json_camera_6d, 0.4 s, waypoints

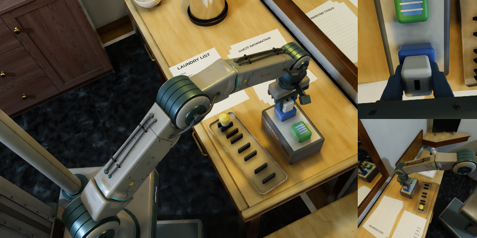R 340 -48 1144, 17 50 85, -90 42 -7, 34. Camera 1152, -17 -50 -85
{"arm": {"position": [0.340, -0.048, 1.144], "rotation": [0.394, 0.754, -0.526, -0.903, 0.425, -0.068], "gripper": 0.034}}

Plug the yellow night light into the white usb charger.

{"arm": {"position": [0.339, -0.049, 1.144], "rotation": [0.394, 0.755, -0.525, -0.903, 0.423, -0.069], "gripper": 0.060}}
